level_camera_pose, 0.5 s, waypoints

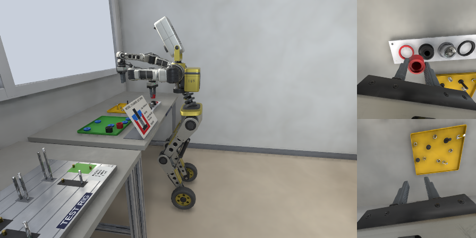R -472 236 1593, 0 100 0, -5 0 -100, 40. L -224 361 1600, 0 100 0, -43 0 -90, 38. Base. Camera 449, 0 34 94, 100 0 0
R382559648500600500495500400040 L444590650500600500457500410038 B500500500

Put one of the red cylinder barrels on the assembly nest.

L447598657500600500453500411032
